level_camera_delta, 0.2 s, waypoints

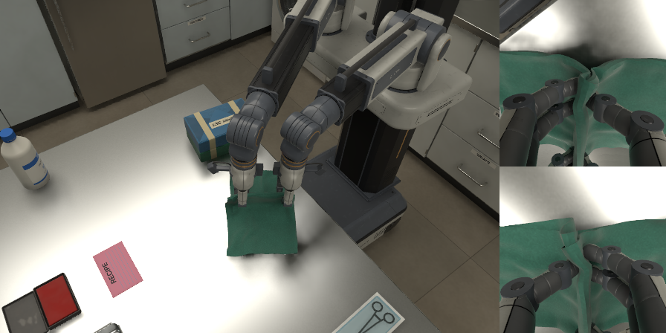R -24 876 622, -5 100 2, -1 -2 100, 0, tips 0 -7 143, 12 8 145, -12 8 144. L 85 876 622, -8 100 2, 1 2 -100, 0, tips 0 7 143, 12 -7 145, -12 -8 145. Camera 1810, 0 77 64, 100 0 0

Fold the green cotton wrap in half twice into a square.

R499483503t500507497i500495498m500495498 L500485503500500500500t500492497i500506498m500507497
